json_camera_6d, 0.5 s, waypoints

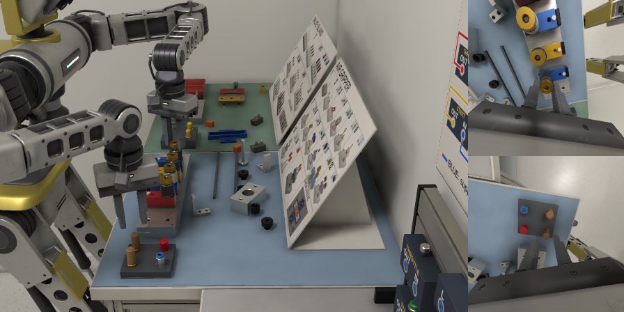R -194 121 1052, 3 89 46, -93 19 -30, 29. L -141 -34 1317, 2 89 46, -87 -21 44, 24. Base. Camera 676, -3 -89 -46
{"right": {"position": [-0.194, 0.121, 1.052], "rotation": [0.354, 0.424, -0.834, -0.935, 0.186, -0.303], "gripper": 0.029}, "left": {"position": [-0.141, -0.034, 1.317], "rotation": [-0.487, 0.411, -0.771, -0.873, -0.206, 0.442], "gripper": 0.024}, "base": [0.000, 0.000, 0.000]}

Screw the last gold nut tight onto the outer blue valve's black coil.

{"right": {"position": [-0.194, 0.128, 1.055], "rotation": [0.354, 0.423, -0.834, -0.935, 0.186, -0.303], "gripper": 0.029}, "left": {"position": [-0.140, -0.032, 1.318], "rotation": [-0.709, 0.338, -0.618, -0.704, -0.312, 0.637], "gripper": 0.012}, "base": [0.000, 0.000, 0.000]}
